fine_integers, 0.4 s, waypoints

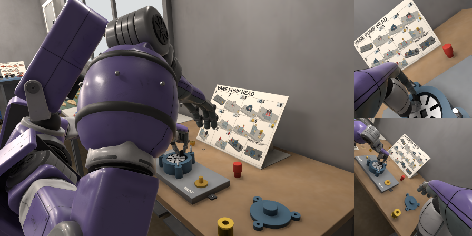R 331 -300 324, 0 -1 -100, 91 42 -1, 96, tips 16 -32 111, 21 125 112, 4 125 113, -13 126 109. L 546 110 94, 4 1 -100, -99 -13 -4, 6, tips 16 -32 124, 16 -61 125, 6 -45 62, -10 -43 56. Base. Camera 104 -717 517, 44 85 -30, 87 -48 -7
33104,-29967,32375,16946,26443,-117,9600,1551,-3196,11121,2117,12504,11177,357,12500,11260,-1270,12602,10855,54571,10988,9383,-23293,20491,-341,572,1556,-3204,12360,1612,-6071,12543,637,-4482,6244,-1002,-4343,5552,0,0,0

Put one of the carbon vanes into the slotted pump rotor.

33115,-29958,32373,16946,26443,-120,9600,1546,-3191,11123,2124,12537,11097,364,12585,11300,-1275,12603,10852,54669,11040,8486,-23302,20486,-333,0,1683,-4494,11967,1792,-4745,12112,631,-4484,6323,-1001,-4351,5554,-1,-1,1
